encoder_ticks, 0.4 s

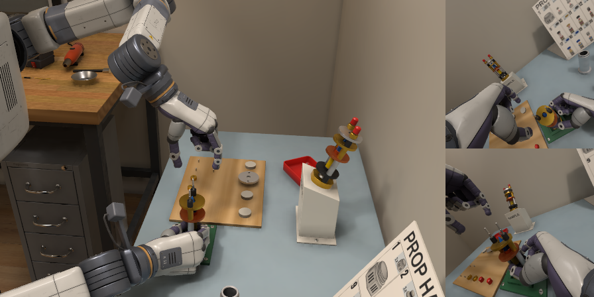R joints 22 50 -41 106 95 -16 27, 539 -107 864, 5 93 -36, 99 -1 12, 7, tips 22 31 124, 17 63 125, 6 43 72, -10 40 64, -21 39 58. L joints 108 10 -99 98 68 -81 91, 545 -68 997, 2 0 -100, -100 1 -2, 38, tips 15 -11 125, 15 -83 126, 6 -44 74, -10 -40 66, -22 -39 60. Torso joints 629. Base. Camera 677 -841 1475, -9 86 -50, 99 11 1
2295,2621,1580,3258,3125,1870,2358,7,22,31,124,17,63,125,6,43,72,-10,40,64,-21,39,58,3272,2157,918,3158,2819,1132,3085,38,15,-11,125,15,-83,126,6,-44,74,-10,-40,66,-22,-39,60,629,0,0,2048

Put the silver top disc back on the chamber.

2295,2616,1572,3245,3120,1863,2354,8,15,30,124,15,63,125,6,43,72,-10,40,64,-21,39,58,3261,2278,888,3181,2800,1194,3007,40,15,-8,125,15,-85,126,7,-44,74,-10,-40,65,-21,-39,60,629,0,0,2048
